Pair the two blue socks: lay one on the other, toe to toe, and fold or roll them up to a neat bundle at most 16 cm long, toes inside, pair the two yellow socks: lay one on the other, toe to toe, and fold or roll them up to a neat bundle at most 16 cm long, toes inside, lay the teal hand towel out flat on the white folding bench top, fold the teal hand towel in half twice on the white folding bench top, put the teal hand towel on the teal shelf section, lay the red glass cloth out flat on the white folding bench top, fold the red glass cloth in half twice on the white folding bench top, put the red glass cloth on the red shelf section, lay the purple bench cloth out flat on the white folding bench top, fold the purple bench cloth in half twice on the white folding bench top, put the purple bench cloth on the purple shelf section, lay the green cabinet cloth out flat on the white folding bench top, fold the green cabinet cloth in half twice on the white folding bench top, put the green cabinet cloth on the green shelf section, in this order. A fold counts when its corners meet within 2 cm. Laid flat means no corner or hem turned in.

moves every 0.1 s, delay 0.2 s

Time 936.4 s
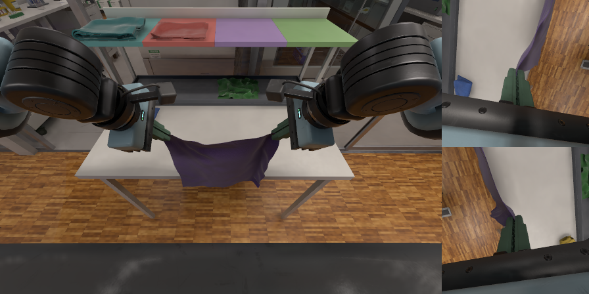C552 R533570314479589541501458591002e620526278 L468571314520589541499542409002e380519277 E500552

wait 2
R501504504 L499504504
R502509508 L499508510
R503515515 L498513517
R503518520 L498517522
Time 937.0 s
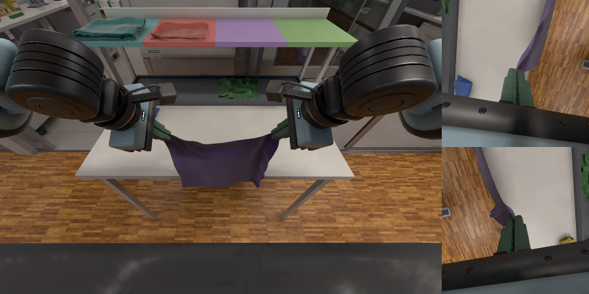C552 R533571315479589541501458591002e620527278 L468572315520589541499542409002e380519277 E500552

R503520522 L498518524
R502520523501499500500 L499518524
R501519523 L499517523
R500517523500500500500 L500517523e506506507
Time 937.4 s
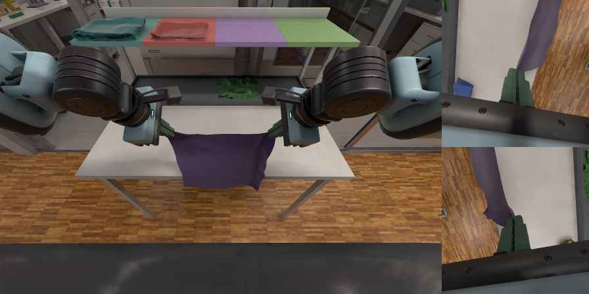C552 R534579323479589541501458591002e620531279 L467579324520589541499542409002e381524279 E500552

R500516525 L500516524499500500500
R500516526499500500500 L500516525
R500517525 L500517525499500500500
R500516525499500500500 L500516525499500500500
